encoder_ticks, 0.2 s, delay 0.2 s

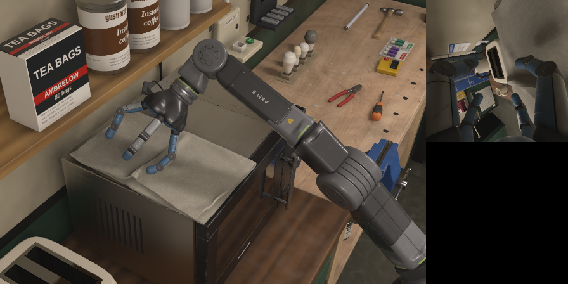R joints 21 37 -46 39 -105 -88 -16, 623 -272 362, 73 27 -63, -66 51 -55, 93, tips 0 -55 146, 54 0 147, 0 54 146, -54 0 147. Camera 702 626 1093, -21 -76 -62, -97 25 3
2282,2470,1523,2490,850,1042,1863,93,0,-55,146,54,0,147,0,54,146,-54,0,147

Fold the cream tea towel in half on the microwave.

2247,2461,1513,2554,831,1070,1830,95,0,-56,146,55,0,147,0,56,146,-56,0,147
